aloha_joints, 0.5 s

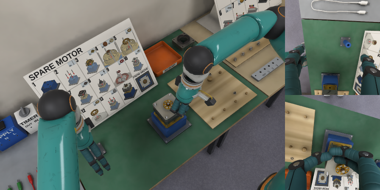R joints 125 58 -70 108 102 -93 -13, 478 -71 126, 9 5 -99, -4 100 5, 0, tips 0 -9 129, 12 2 127, -12 10 132. L joints 132 64 -82 74 -73 101 25, 596 225 172, 0 0 -100, 97 -25 0, 126, tips 0 76 146, 12 -74 147, -12 -74 147. Torso joints 356. Base. Camera 277 262 778, 44 -36 -82, -75 -65 -11
[2.298, 1.115, -1.428, 1.283, -1.279, 1.762, 0.440, 1.00, 0.000, 0.076, 0.146, 0.012, -0.074, 0.147, -0.012, -0.074, 0.147, 2.183, 1.011, -1.216, 1.886, 1.777, -1.624, -0.219, 0.00, 0.000, -0.009, 0.129, 0.012, 0.002, 0.127, -0.012, 0.010, 0.132, 0.356, 0.000, 0.000, 0.000]

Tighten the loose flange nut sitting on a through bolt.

[2.298, 1.115, -1.428, 1.283, -1.279, 1.762, 0.440, 1.00, 0.000, 0.076, 0.146, 0.012, -0.074, 0.147, -0.012, -0.074, 0.147, 2.182, 1.010, -1.215, 1.886, 1.776, -1.624, -0.223, 0.05, 0.000, -0.013, 0.129, 0.012, 0.010, 0.129, -0.012, 0.012, 0.131, 0.356, 0.000, 0.000, 0.000]
